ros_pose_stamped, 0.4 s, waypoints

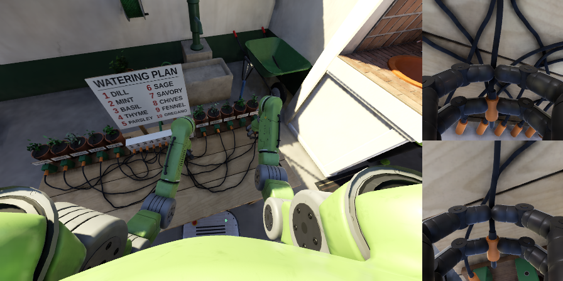R 543 -288 72, 3 -1 -100, 11 99 0, 0, tips 19 -8 131, 18 6 131, -18 11 130, -18 -12 130. L 441 141 75, 0 23 -97, -56 81 19, 0, tips 18 9 131, 18 -7 131, -18 -11 129, -18 11 129. Base. Camera 102 -5 762, 53 -3 -85, -6 -100 0
right_pose: {position: {x: 0.5427, y: -0.2878, z: 0.0725}, orientation: {x: 0.053, y: 0.998, z: -0.003, w: 0.015}}
right_gripper: {position: 0.0000}
right_thumb: {thumb_x: 0.0186, thumb_y: -0.0079, thumb_z: 0.1315}
right_index: {index_x: 0.0184, index_y: 0.0065, index_z: 0.1314}
right_middle: {middle_x: -0.0184, middle_y: 0.0114, middle_z: 0.1296}
right_ring: {ring_x: -0.0184, ring_y: -0.0116, ring_z: 0.1299}
left_pose: {position: {x: 0.4412, y: 0.1411, z: 0.0751}, orientation: {x: -0.291, y: 0.950, z: 0.109, w: 0.032}}
left_gripper: {position: 0.0000}
left_thumb: {thumb_x: 0.0185, thumb_y: 0.0085, thumb_z: 0.1312}
left_index: {index_x: 0.0184, index_y: -0.0065, index_z: 0.1311}
left_middle: {middle_x: -0.0184, middle_y: -0.0113, middle_z: 0.1292}
left_ring: {ring_x: -0.0184, ring_y: 0.0113, ring_z: 0.1292}
base: {forward: 0.0000, left: 0.0000, turn_left: 0.000}

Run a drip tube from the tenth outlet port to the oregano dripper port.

right_pose: {position: {x: 0.5758, y: -0.2741, z: 0.0525}, orientation: {x: -0.051, y: 0.999, z: 0.001, w: -0.010}}
right_thumb: {thumb_x: 0.0179, thumb_y: 0.0124, thumb_z: 0.1137}
right_index: {index_x: 0.0184, index_y: -0.0239, index_z: 0.1039}
right_middle: {middle_x: -0.0184, middle_y: -0.0160, middle_z: 0.1075}
right_ring: {ring_x: -0.0184, ring_y: 0.0169, ring_z: 0.1079}
left_pose: {position: {x: 0.4880, y: 0.0942, z: 0.0619}, orientation: {x: -0.187, y: 0.973, z: 0.135, w: -0.014}}
left_gripper: {position: 0.0002}
left_thumb: {thumb_x: 0.0184, thumb_y: -0.0120, thumb_z: 0.1143}
left_index: {index_x: 0.0184, index_y: 0.0232, index_z: 0.1046}
left_middle: {middle_x: -0.0184, middle_y: 0.0168, middle_z: 0.1079}
left_ring: {ring_x: -0.0184, ring_y: -0.0169, ring_z: 0.1076}
